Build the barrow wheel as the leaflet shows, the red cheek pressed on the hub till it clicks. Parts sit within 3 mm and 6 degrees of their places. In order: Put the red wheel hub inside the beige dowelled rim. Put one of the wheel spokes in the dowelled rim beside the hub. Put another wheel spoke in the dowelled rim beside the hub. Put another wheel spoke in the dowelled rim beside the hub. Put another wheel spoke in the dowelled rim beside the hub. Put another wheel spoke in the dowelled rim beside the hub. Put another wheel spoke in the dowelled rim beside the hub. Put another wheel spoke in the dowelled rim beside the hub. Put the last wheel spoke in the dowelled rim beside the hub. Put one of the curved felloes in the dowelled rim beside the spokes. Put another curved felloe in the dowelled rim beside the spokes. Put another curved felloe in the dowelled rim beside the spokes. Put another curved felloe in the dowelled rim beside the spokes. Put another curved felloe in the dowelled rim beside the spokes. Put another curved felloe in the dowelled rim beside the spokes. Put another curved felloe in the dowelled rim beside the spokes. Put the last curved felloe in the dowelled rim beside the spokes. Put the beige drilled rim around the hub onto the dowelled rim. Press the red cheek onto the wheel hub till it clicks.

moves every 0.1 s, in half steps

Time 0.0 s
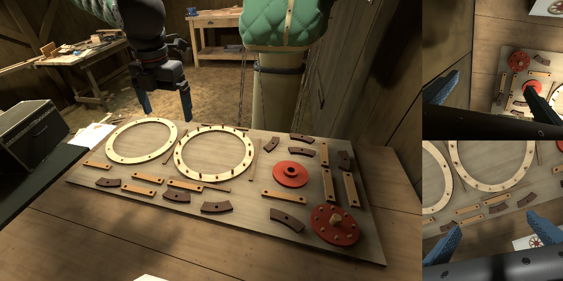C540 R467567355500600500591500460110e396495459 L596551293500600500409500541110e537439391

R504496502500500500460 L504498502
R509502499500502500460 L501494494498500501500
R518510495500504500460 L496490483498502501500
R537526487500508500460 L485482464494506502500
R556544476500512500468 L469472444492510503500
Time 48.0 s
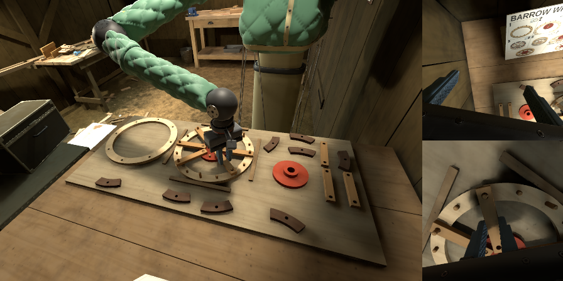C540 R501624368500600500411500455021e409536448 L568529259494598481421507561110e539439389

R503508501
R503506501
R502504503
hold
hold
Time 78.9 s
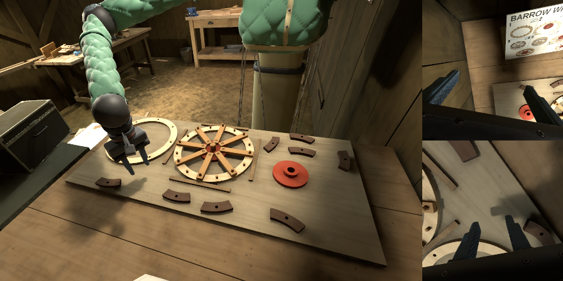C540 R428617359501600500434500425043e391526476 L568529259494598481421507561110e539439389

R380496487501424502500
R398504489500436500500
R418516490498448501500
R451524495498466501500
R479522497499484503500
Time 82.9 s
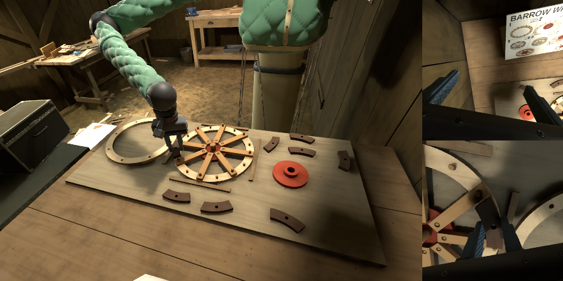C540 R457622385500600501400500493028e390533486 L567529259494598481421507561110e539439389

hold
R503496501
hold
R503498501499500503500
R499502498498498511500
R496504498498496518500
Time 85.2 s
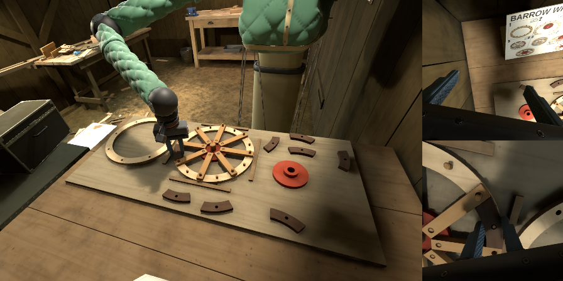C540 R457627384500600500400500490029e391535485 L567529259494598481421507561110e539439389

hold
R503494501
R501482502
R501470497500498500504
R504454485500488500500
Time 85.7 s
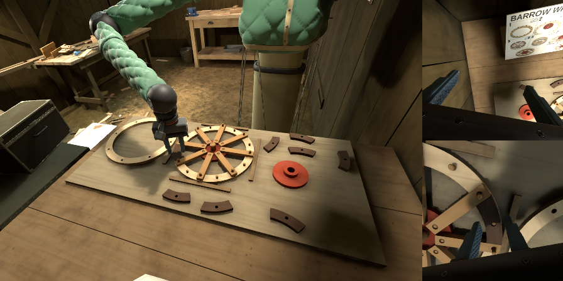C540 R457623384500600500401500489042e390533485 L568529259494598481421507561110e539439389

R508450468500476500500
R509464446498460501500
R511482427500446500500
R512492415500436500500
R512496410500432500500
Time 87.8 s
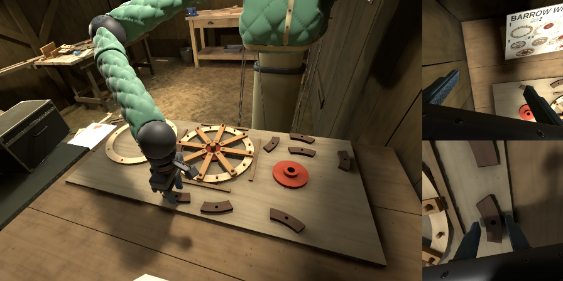C540 R462627338500600500472500404042e409533447 L568529259494598481421507561110e539438389

R504516502
R503504501498500501460
R503498501498500501460
R501496502500500500464
hold
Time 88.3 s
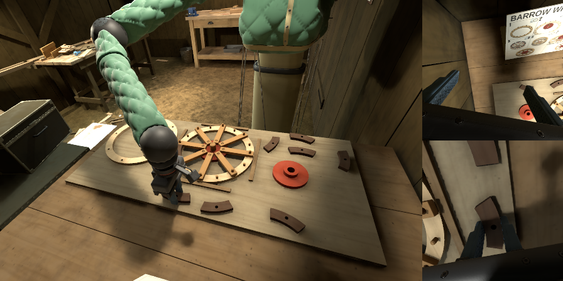C540 R462630338500600500473500404028e409534447 L568529259494598481421507561110e539438389

R503494501
R504484502
R502470503
R506448513500506500500
R511434527500512500500
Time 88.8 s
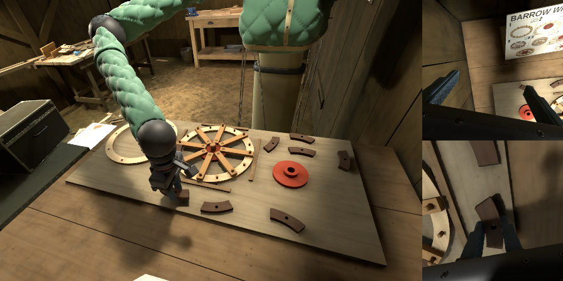C540 R463624339500600500471500404028e407531448 L567529259494598481421507561110e539438389

R516446545500522500500
R519468564501534502500
R524488575503540501500e483502528
R525500577502542499500
R520514561500532500500
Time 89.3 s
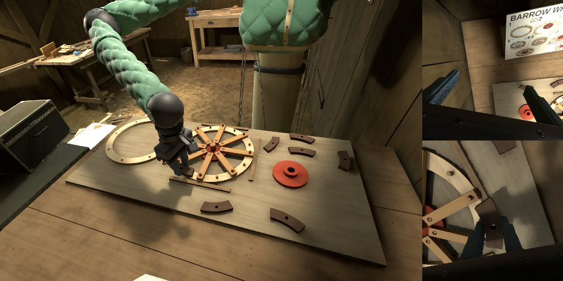C540 R467617356500600500443500418028e400529458 L568528259494598481421507561110e539439389

R515522543500522500500
R510524522502512499500
R504520507
R503510501
hold
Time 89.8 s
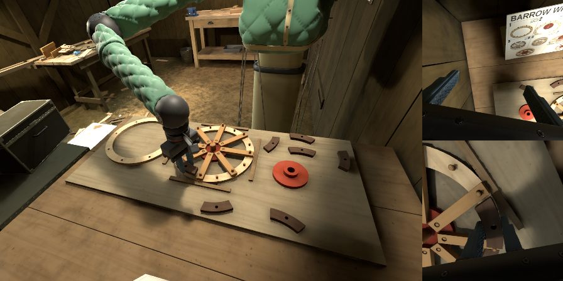C540 R469623361500600500435501424028e400532462 L568529259494598481421507561110e539439389

hold
hold
hold
R503498501498500501500
R503502498493498507500
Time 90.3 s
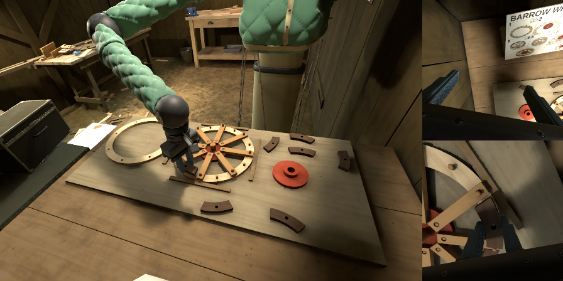C540 R469623362500600500435500424028e399532462 L567529259494598481421507561110e539439389

R501506494486498514500
R502504496486498512500
R503502501
R502500503
R504498507502500499500
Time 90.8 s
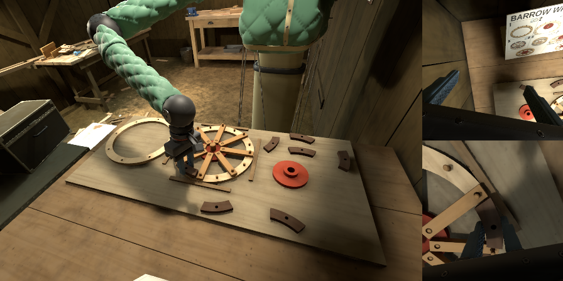C540 R469624361493599492436490424028e399533462 L568529259494598481421507561110e539439389

R506500506507500496500
R505502504510500493500
R503504501509500492500
R503504501507500493500
R503506501505500497500
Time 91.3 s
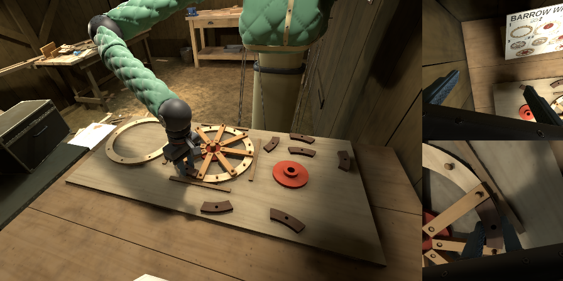C540 R469626361499600499436499423028e400534461 L568529259494598481421507561110e539439389

R503506501
hold
hold
R503498501500500500515
R503498501500500500510
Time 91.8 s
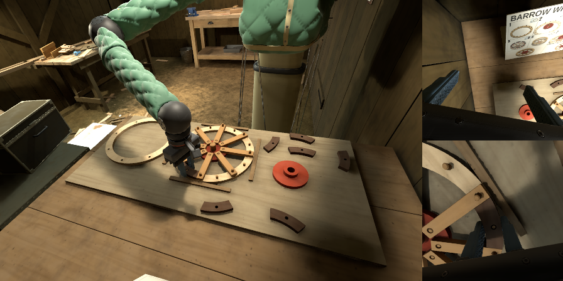C540 R469627361500600500436500423028e401534461 L568529259494598481421507561110e539439389

hold
hold
hold
R502488503
R504474502500500500504
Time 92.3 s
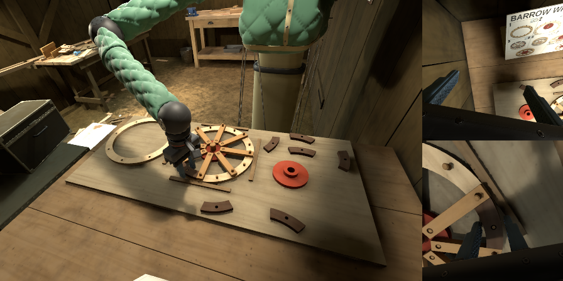C540 R469627361500600500436500423038e400534461 L568529259494598481421507561110e539439389

R511458488500492500500
R525448469500480500500
R544456444500466500500e535480431
R561476418500452500500e557492406
R571492404500442500500e574504395
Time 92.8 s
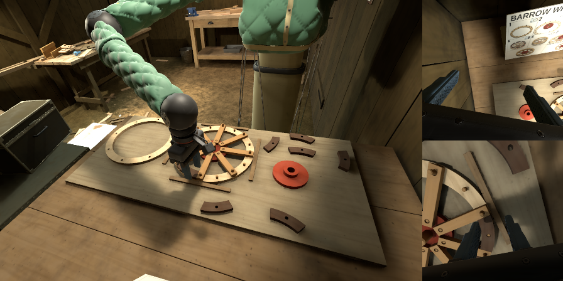C540 R476617352500600500452500412042e406529449 L568528259494598481421507561110e539439389

R573496400500440500500
R564504413498448501500
R551516432498458501500
R531522460498472501500
R517522482
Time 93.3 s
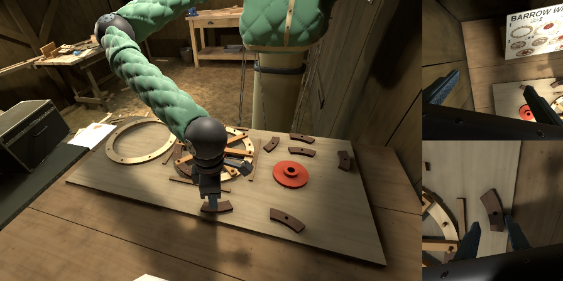C540 R492620328500600500499500400042e423531430 L568529259494598481421507561110e539438390

R505516497500496500500
R501506502
hold
hold
R504510502
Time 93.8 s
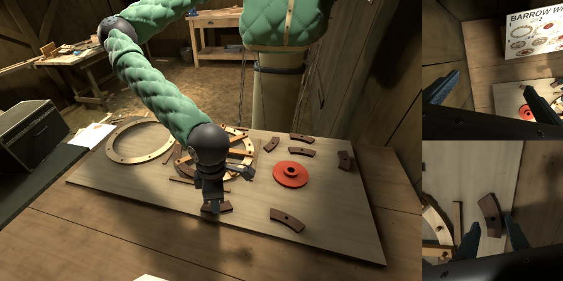C540 R493623328500600500501500400042e424532429 L568529259494598481421507561110e539438389

R504520502
R503526501
R502524499
R501518502
R502506503
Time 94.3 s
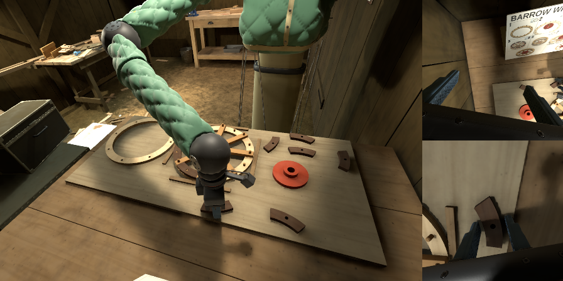C540 R493630327500600501501501400042e426535428 L568529259494598481421507561110e539438389

hold
hold
R503496501498500501460
R503498501498500501460
R501498502500500500460
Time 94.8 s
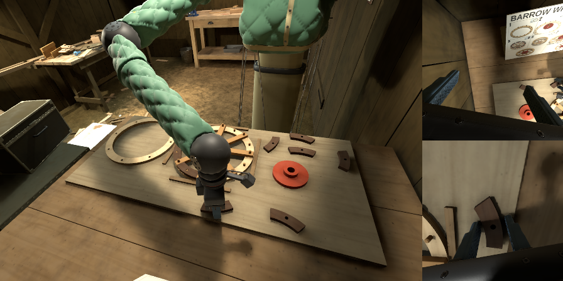C540 R493630328500600500501500400036e426536428 L568529259494598481421507561110e539438389

R501498502500500500464
hold
R504496502
R504494502
R504484502
R502468503
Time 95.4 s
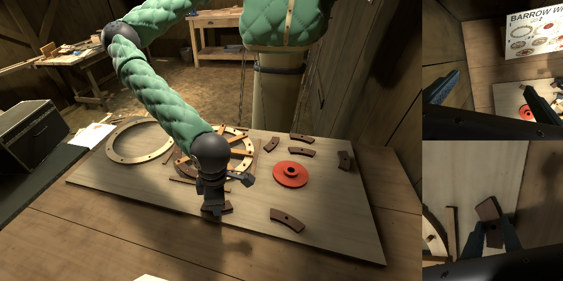C540 R493629328500600500501500400028e425535429 L568529259494598481421507561110e539438389

R502446513
R503434529500498500500
R505446550500496500500
R504470570502494499500
R505490586502494499500
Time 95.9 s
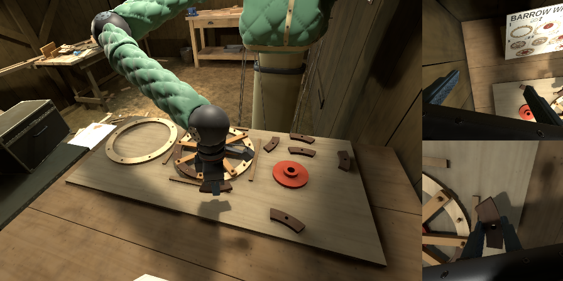C540 R493617338500600499503499400028e417529435 L568529259494598481421507561110e539438390

R505500590502494499500
R505514572501494502500
R505522547501496502500
R506524523
R503520508
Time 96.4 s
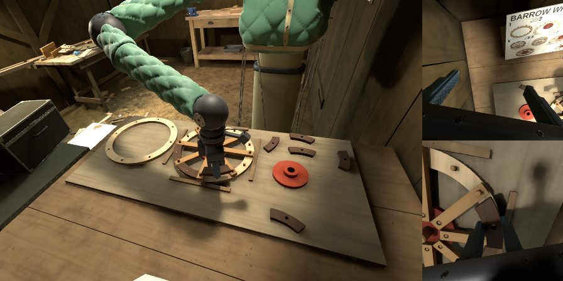C540 R494621354500600500507500400028e411531443 L568529259494598481421507561110e539439389

R503510501
hold
hold
R502496503
hold
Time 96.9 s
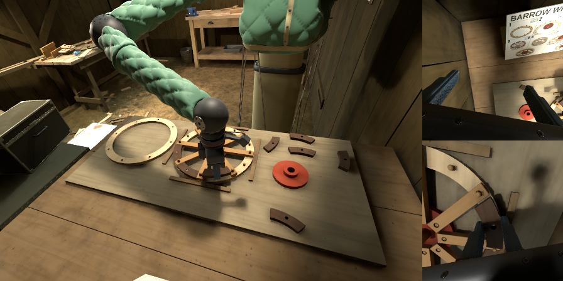C540 R494622354500600500507500400028e411532443 L567529259494598481421507561110e539439389

hold
R504500499494498499500
R505504497484496498500
R505506497482496498500
R504506499487498499500e501506502
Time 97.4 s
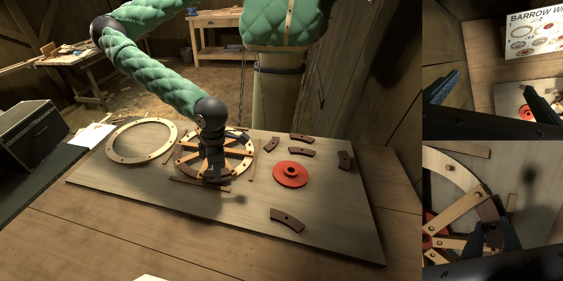C540 R494624353501600491509491401028e410533445 L568529259494598481421507561110e539439389

R502502503496500501500
R502498503501500502500
R503500505506500501500
R503502505510500501500
R502502503513500501500
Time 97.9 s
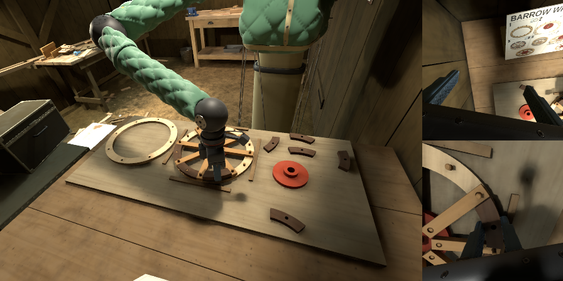C540 R494625354501600493509493401028e410532445 L568529259494598481421507561110e539439389

R501504502513500501500
R504506502508500502500
R502506503
R501506502
hold
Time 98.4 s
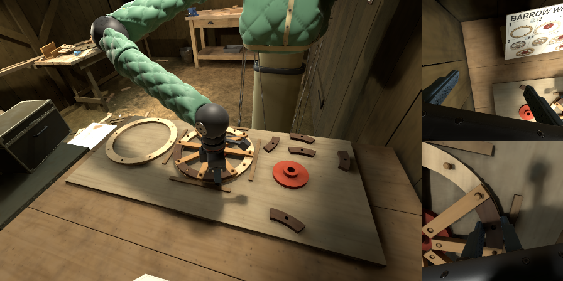C540 R494627354500600499509500400028e412533442 L568529259494598481421507561110e539438389

hold
hold
R504498502502500499514
R504498502502500499510
hold
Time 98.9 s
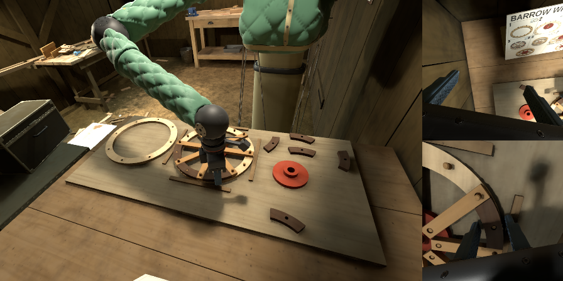C540 R494627354500600500509500400042e412533442 L568529259494598481421507561110e539439389

R503498501
hold
hold
R504494502
R503484501
R506470498498502501504
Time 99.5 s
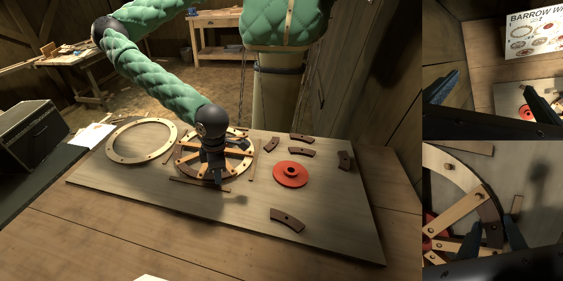C540 R494626354500600500509500400038e412533442 L568529259494598481421507561110e539439389

R517456489498506501500
R530450477500512500500
R551460458500522500500
R573480444500532500500
R587494432500538500500
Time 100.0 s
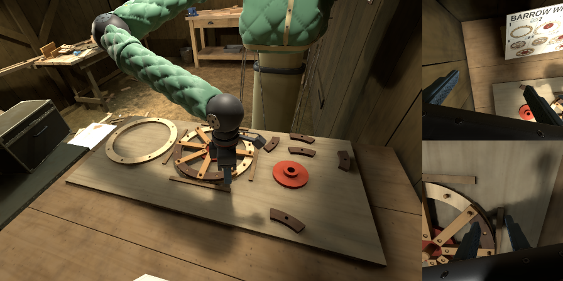C540 R504617345500600500493500400042e419531433 L568529259494598481421507561110e539439389

R592496426500542500500
R592496426500542500500
R591496427498542501500
R585498433498538501500
R580502439498534501500
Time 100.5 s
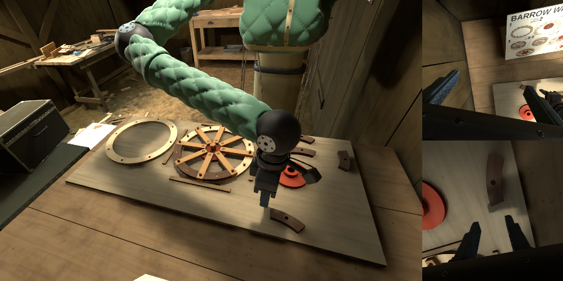C540 R529617325500600501456501410042e443536415 L568529259494598481421507561110e539438390

R561514454498528501500
R539524469498520501500
R520522484497510499500
R507514496
R499508503
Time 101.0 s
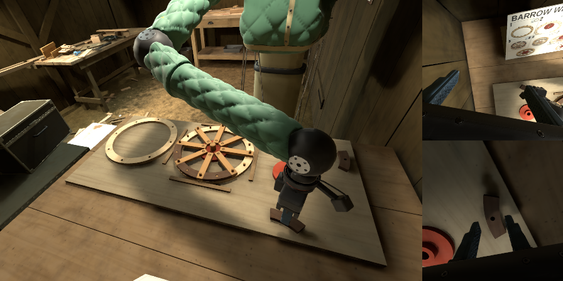C540 R539623316500600500442500418042e456540409 L568529259494598481421507561110e539438389

R499500503500500500500
hold
hold
hold
hold
R498498504
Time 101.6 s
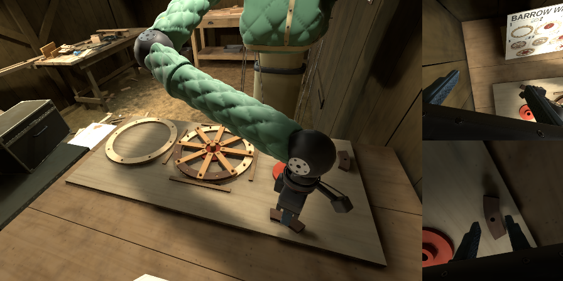C540 R539623316500600500442500418042e456540409 L568529259494598481421507561110e539438389

R496498505
hold
hold
hold
R499508503
R498520501
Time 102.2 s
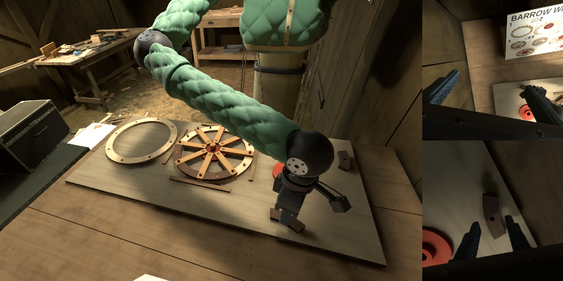C540 R538624317500600500442500418042e456541409 L568529259494598481421507561110e539438389

R501526502
R501526502
R501516502
R499506503500500500460
R499498503500500500460
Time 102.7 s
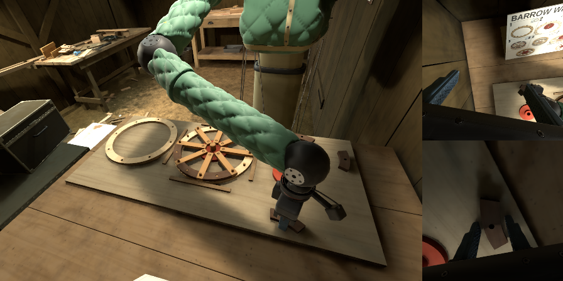C540 R538630317500600500442500418042e457544409 L568529259494598481421507561110e539438389

R499498503500500500460
R499496503500500500468
hold
R501486502
R501470504
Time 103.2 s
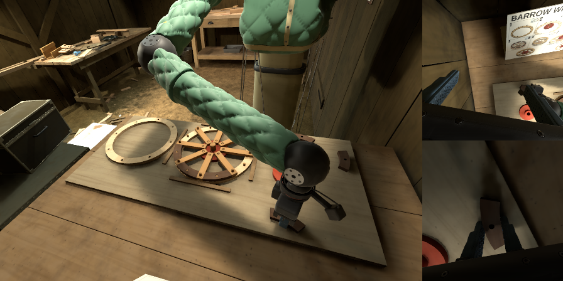C540 R538629317500600501442500418028e457543409 L568529259494598481421507561110e539438389

R499448513497504499500
R495434525499508498500
R491444544500514500500
R489468566501522502500
R484484588501530502500
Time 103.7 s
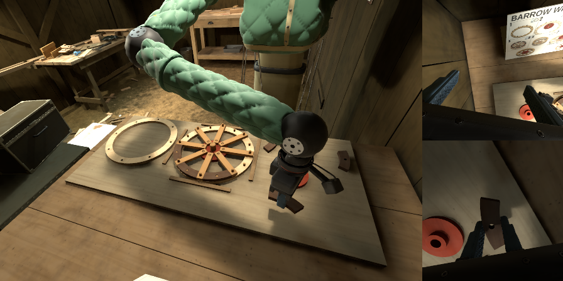C540 R537617325500600499434499425028e448538413 L568529259494598481421507561110e539438390

R481492604502534499500
R479498615502538499500
R480500620502540499500
R478500625502542499500e441520559
R479500620503540501500
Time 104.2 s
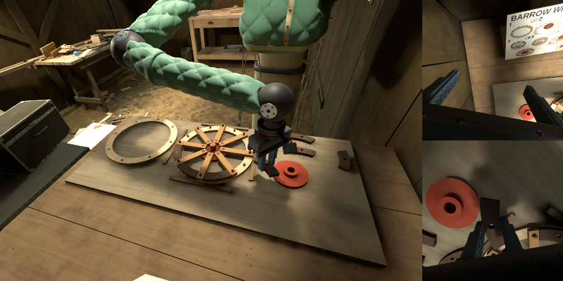C540 R531616356500600499412500453028e429542428 L568529259494598481421507561110e539438389

R479500623503542501500
R481500619500540500500
R482502606500536500500
R488506590503530501500
R492514563503522501500
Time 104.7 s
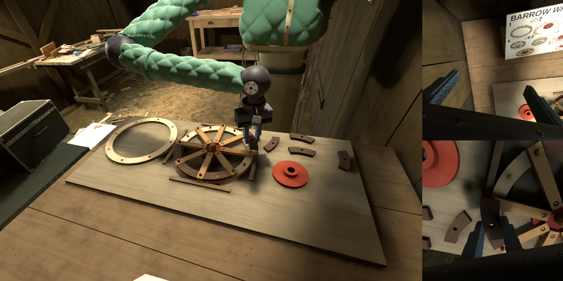C540 R525617385500600499401500486028e416548445 L568528259494598481421507561110e539439389

R495524539501514502500
R499524520
R503520508
R503510501
hold
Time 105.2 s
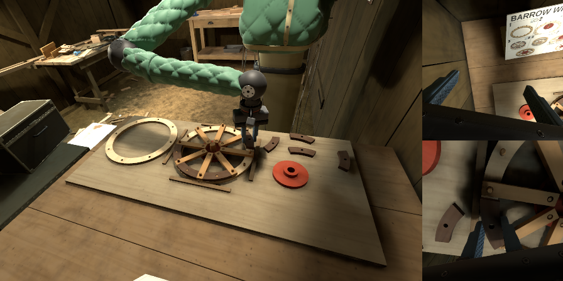C540 R525623390500600500400500492028e415552449 L568529259494598481421507561110e539439389

hold
hold
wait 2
R504498499
hold
R506498501
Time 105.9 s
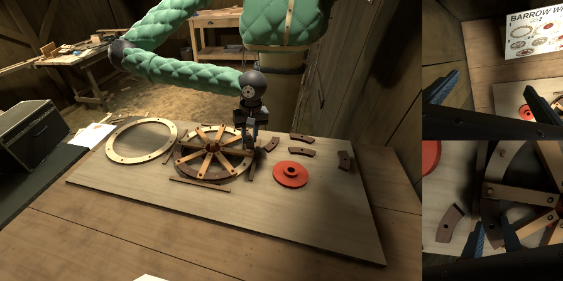C540 R525623390500600500400500492028e415552449 L568529259494598481421507561110e539439389

hold
hold
R503498501501500497500
R506502501501500490500
R508506502500498483500
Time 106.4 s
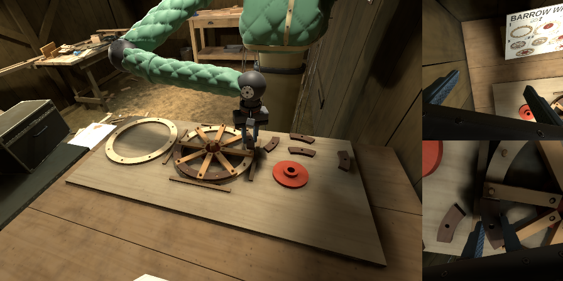C540 R525623390503600500400503492028e415553450 L568529259494598481421507561110e539439389

R507506503502498484500
R505504504
R501500502
R498500501499500503500
R498500501498500508500e505492487
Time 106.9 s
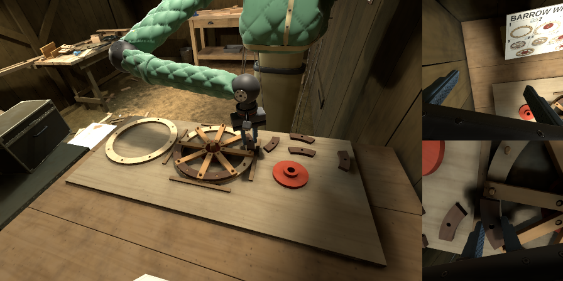C540 R525624390510600501401510491028e413554454 L568529259494598481421507561110e539439389

R500504500499500513500
R503504501499500513500
R502506503499500510500
R502506503500500507500
R501508502
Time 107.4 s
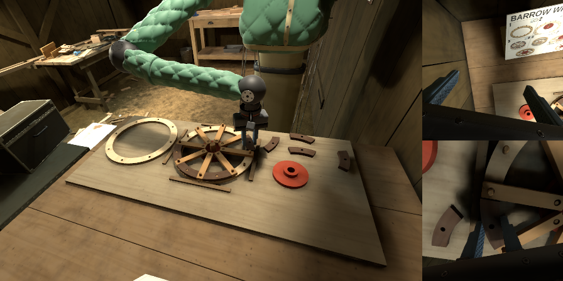C540 R525626390500600500400500492028e416553449 L568529259494598481421507561110e539439389

R503506501
hold
hold
R503500501500500500514
R503500501500500500510
hold
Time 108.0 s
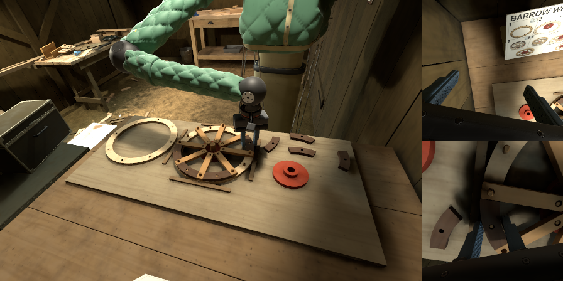C540 R525627390500600500400500491034e416553449 L568529259494598481421507561110e539439389

hold
hold
R504488502
R504476502500500500504
R511462502500508500500
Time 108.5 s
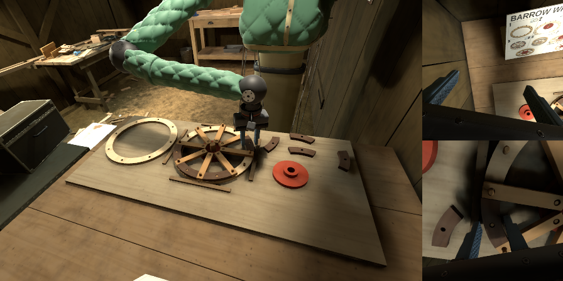C540 R525625390500600500400500492038e416553449 L568529259494598481421507561110e539439389

R523448502500520500500
R540454502500538500500
R557474503500556500500e539528472
R567492503500564500500
R572498502500566500500
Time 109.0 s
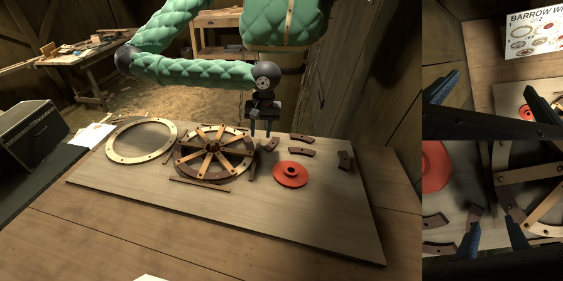C540 R536617390501600500405501531042e423558444 L568529259494598481421507561110e539439389

R563508504501560502500
R548520504499548503500
R531526503498530501500
R516522502499514498500
R505516504
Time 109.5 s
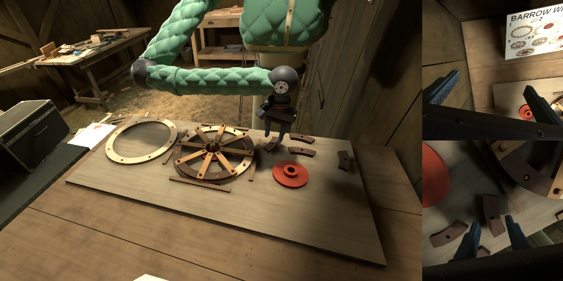C540 R547622391500600500423500564042e433569442 L568529259494598481421507561110e539439389

hold
hold
hold
R503510501
R503522501
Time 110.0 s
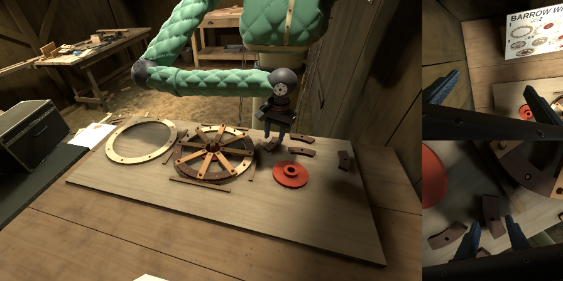C540 R547624391500600500423500564042e433570442 L568529259494598481421507561110e539439389

R501528502
R501526502
R501518502
R501506502498500501460
R501500502499500503460
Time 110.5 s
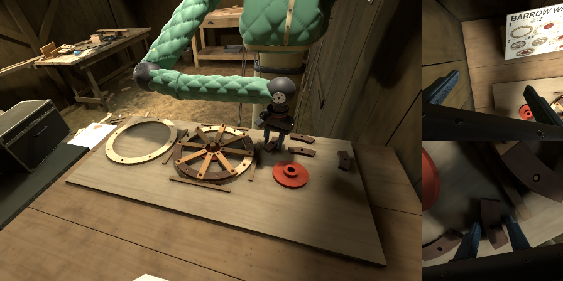C540 R547630391500600500423500564042e434572444 L568529259494598481421507561110e539439389

R503498501501500502460
R503498501500500500460
hold
hold
R501496502
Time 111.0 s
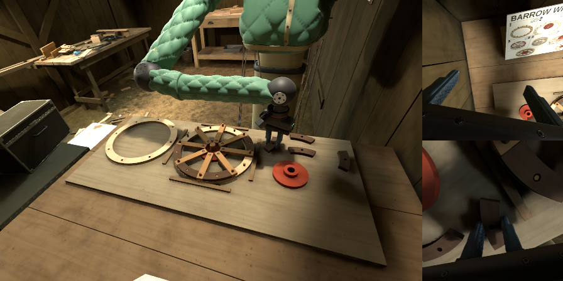C540 R547630391500600500423500564028e434572444 L568529259494598481421507561110e539439389

R501484502
R500468500e494484492
R493448493e488470486
R483434485
R464448471
